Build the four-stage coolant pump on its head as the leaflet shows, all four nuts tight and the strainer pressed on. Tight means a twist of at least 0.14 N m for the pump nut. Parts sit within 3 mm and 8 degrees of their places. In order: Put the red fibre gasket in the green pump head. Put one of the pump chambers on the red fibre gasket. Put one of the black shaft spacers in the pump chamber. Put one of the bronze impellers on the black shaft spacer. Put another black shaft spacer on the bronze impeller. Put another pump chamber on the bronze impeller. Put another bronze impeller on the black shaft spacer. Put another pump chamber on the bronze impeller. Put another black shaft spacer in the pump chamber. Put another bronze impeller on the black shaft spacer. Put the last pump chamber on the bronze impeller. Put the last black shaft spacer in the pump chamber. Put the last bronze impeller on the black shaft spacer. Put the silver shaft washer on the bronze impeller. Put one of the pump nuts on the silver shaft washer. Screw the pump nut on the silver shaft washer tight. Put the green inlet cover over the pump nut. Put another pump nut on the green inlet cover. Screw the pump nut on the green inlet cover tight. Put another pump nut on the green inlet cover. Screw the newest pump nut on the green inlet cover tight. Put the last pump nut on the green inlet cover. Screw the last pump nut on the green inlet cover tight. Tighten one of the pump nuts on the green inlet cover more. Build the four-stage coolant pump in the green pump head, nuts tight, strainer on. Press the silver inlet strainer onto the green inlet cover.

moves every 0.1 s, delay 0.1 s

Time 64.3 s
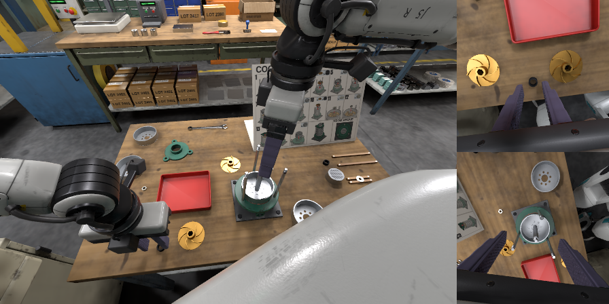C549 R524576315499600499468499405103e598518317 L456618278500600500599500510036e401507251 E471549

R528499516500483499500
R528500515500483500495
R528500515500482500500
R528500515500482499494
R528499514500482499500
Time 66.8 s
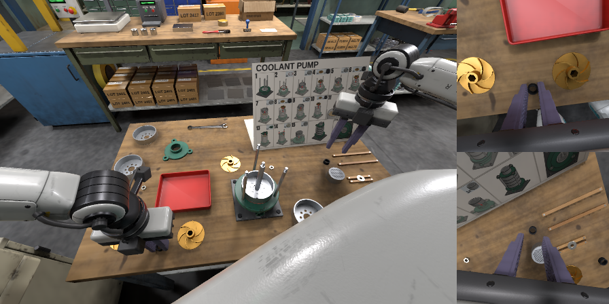C549 R588608346501600499589499455036e628542283 L456625279500600500599500510020e402511254 E471549

R499516500
R499507501
R500502500
hold
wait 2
Le492510499
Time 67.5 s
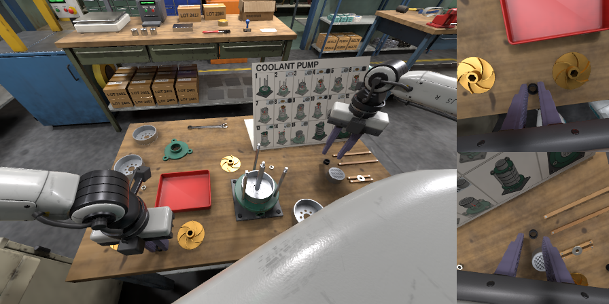C549 R588614346501600499589499455036e628542283 L456625279500600500599500510019e402511254 E471549

Le484523496
Le482529494
Le484531494
Le486531494
Re500503500 L500498500e489526493
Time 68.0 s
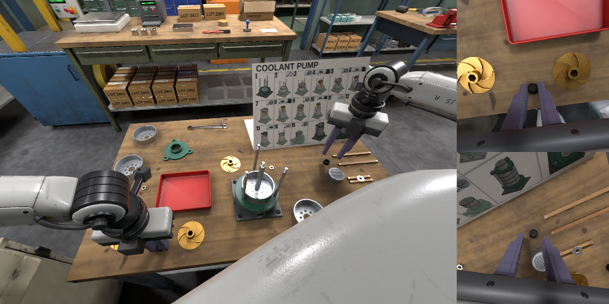C549 R588615346500600499589499455036e628542283 L456625279500600500599500510019e395523252 E471549

L500491500
L501481500
L501470500
L502465500
L507466503
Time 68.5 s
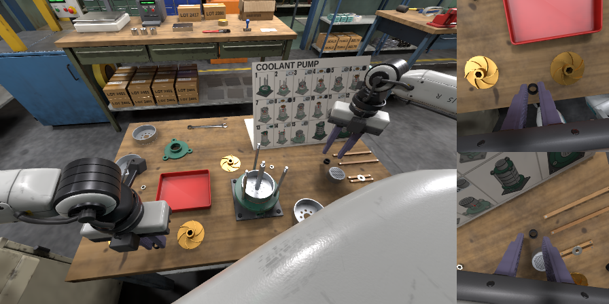C549 R588614346501600499589499455036e628542283 L456616279500600500599500510019e392525249 E471549

L513469507
L518472511500500500500
L522475513
L524476514
L525477515
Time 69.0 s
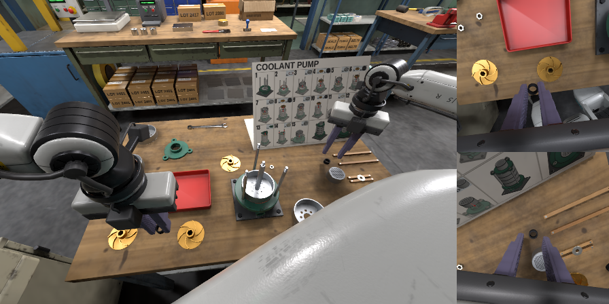C549 R588614346501600499589499455036e628542283 L466598284500600500599500510019e400515254 E471549

L525477515
L526476515e524486514
Re500500500 L525476515
L525477516
L526477515
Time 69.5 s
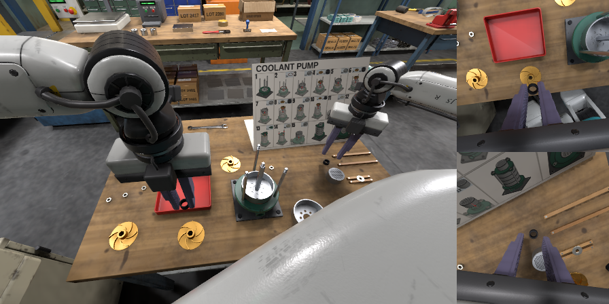C549 R588614347501600500589499455036e628542283 L478587291500600500599500510019e411510260 E471549

L527477515
L527481515e528490510
Re500500500 L528486516
L531492517
L533497517
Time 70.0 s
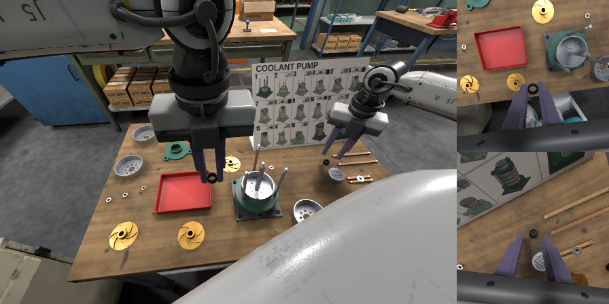C549 R588614347501600500589499455036e628542283 L493576300500600500599500510019e427506266 E471549

L532498517
L520499511
L507500504
hold
hold
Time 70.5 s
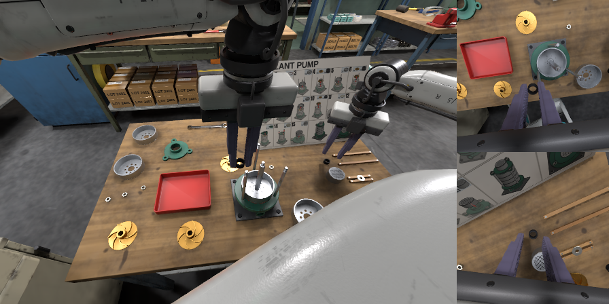C549 R588614346501600499589499455036e628542283 L506574306500600500599500510019e441507270 E471549

hold
hold
R499500501500499500500 L499500500 B500500499
R498500501 B500500497
R498500501 L499500500500499500500 B500500495
R497500502 L498500500 B500500493
